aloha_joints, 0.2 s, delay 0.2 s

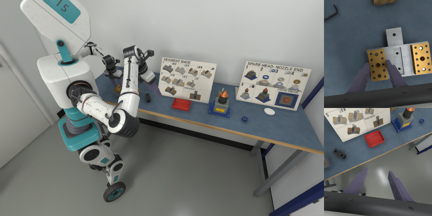R joints 138 79 -100 129 101 -97 50, 383 -329 286, 42 0 -91, 0 -100 0, 64. L joints 84 40 -88 131 76 -99 124, 357 153 69, 17 12 -98, 56 -83 0, 50. Torso joints 376. Base. Camera -8 -899 779, 45 59 -67, 79 -61 0
[1.468, 0.692, -1.537, 2.290, 1.320, -1.720, 2.172, 0.39, 2.402, 1.386, -1.739, 2.243, 1.766, -1.699, 0.866, 0.50, 0.376, 0.000, 0.000, 0.000]

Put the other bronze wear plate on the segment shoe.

[1.454, 0.692, -1.548, 2.289, 1.298, -1.712, 2.173, 0.31, 2.402, 1.387, -1.739, 2.244, 1.766, -1.699, 0.866, 0.50, 0.377, 0.000, 0.000, 0.000]
